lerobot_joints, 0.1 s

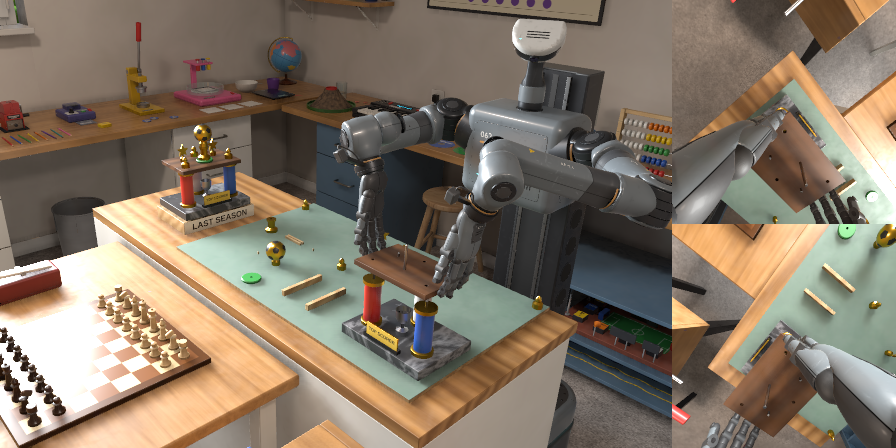R joints 71 36 -43 89 90 -89 154, 619 54 259, 2 91 -42, 0 -42 -91, 30, tips 59 103 74, 34 144 93, 6 155 99, -22 146 94. L joints 68 65 -46 92 110 -88 132, 620 146 261, -1 -91 -41, -1 -41 91, 26, tips 59 -103 74, 33 -140 98, 6 -151 104, -22 -142 99. Torso joints 565. Base. Camera 1520 833 799, -63 -67 -40, -73 68 2
{"right_j1.pos": 71.3, "right_j2.pos": 36.0, "right_j3.pos": -42.8, "right_j4.pos": 89.3, "right_j5.pos": 90.0, "right_j6.pos": -88.7, "right_j7.pos": 153.8, "right_grip.pos": 31, "right_thumb_x.pos": 58.5, "right_thumb_y.pos": 103.0, "right_thumb_z.pos": 74.1, "right_index_x.pos": 33.6, "right_index_y.pos": 144.2, "right_index_z.pos": 92.9, "right_middle_x.pos": 5.6, "right_middle_y.pos": 154.6, "right_middle_z.pos": 99.1, "right_ring_x.pos": -22.1, "right_ring_y.pos": 146.2, "right_ring_z.pos": 94.3, "left_j1.pos": 67.8, "left_j2.pos": 64.6, "left_j3.pos": -45.6, "left_j4.pos": 91.6, "left_j5.pos": 110.5, "left_j6.pos": -87.6, "left_j7.pos": 131.8, "left_grip.pos": 27, "left_thumb_x.pos": 58.6, "left_thumb_y.pos": -103.3, "left_thumb_z.pos": 73.6, "left_index_x.pos": 33.0, "left_index_y.pos": -140.2, "left_index_z.pos": 98.5, "left_middle_x.pos": 5.6, "left_middle_y.pos": -151.0, "left_middle_z.pos": 104.1, "left_ring_x.pos": -21.6, "left_ring_y.pos": -141.7, "left_ring_z.pos": 99.1, "t1.pos": 564.6, "forward.pos": 0.0, "left.pos": 0.0, "turn_left.pos": 0.0}

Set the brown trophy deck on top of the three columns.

{"right_j1.pos": 70.3, "right_j2.pos": 35.6, "right_j3.pos": -42.1, "right_j4.pos": 90.1, "right_j5.pos": 90.2, "right_j6.pos": -86.5, "right_j7.pos": 154.1, "right_grip.pos": 16, "right_thumb_x.pos": 58.2, "right_thumb_y.pos": 103.1, "right_thumb_z.pos": 74.1, "right_index_x.pos": 32.6, "right_index_y.pos": 136.6, "right_index_z.pos": 102.3, "right_middle_x.pos": 5.6, "right_middle_y.pos": 152.0, "right_middle_z.pos": 102.7, "right_ring_x.pos": -21.1, "right_ring_y.pos": 136.5, "right_ring_z.pos": 104.4, "left_j1.pos": 67.0, "left_j2.pos": 64.3, "left_j3.pos": -44.8, "left_j4.pos": 92.0, "left_j5.pos": 111.9, "left_j6.pos": -86.1, "left_j7.pos": 131.8, "left_grip.pos": 11, "left_thumb_x.pos": 58.6, "left_thumb_y.pos": -102.8, "left_thumb_z.pos": 73.6, "left_index_x.pos": 32.0, "left_index_y.pos": -134.2, "left_index_z.pos": 105.4, "left_middle_x.pos": 5.6, "left_middle_y.pos": -150.0, "left_middle_z.pos": 104.1, "left_ring_x.pos": -20.6, "left_ring_y.pos": -136.7, "left_ring_z.pos": 104.1, "t1.pos": 564.7, "forward.pos": 0.0, "left.pos": -0.1, "turn_left.pos": 0.0}
